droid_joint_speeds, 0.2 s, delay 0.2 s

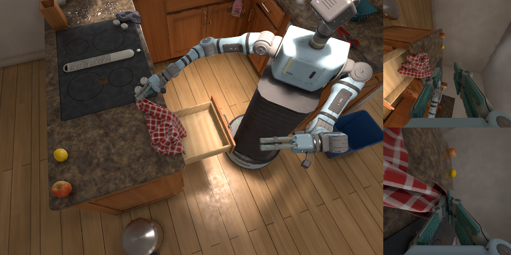R joints 3 69 67 38 -15 133, 478 -701 1033, 84 -46 -30, 17 -30 94, 2. L joints 61 -9 85 54 -88 -112, 553 -45 1252, 39 -89 -24, 23 -16 96, 30. Torso joints 370. Camera 923 -159 1970, -39 -20 -90, -45 89 0

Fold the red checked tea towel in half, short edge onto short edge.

[0.27, 0.00, 0.01, -0.16, -0.11, 0.08, 1.00, 0.00, 0.00, 0.00, 0.00, 0.00, 0.00, 0.75, 0.000]
